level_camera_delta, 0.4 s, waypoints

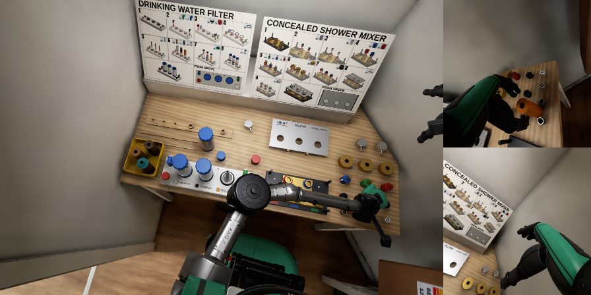R 483 558 267, 6 98 20, 25 -21 95, 96, tips 15 -12 123, 21 106 124, 4 106 125, -13 107 122, -28 104 102. L 482 908 91, 0 100 0, -92 0 -38, 56, tips 15 -11 124, 24 -82 126, 6 -82 126, -10 -40 66, -22 -39 60. Base. Camera 1023, -1 95 32, 100 1 0

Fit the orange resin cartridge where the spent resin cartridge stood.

R500500500 L499523499500500500499t500500500i500500500r500500500l500500499 B500500500
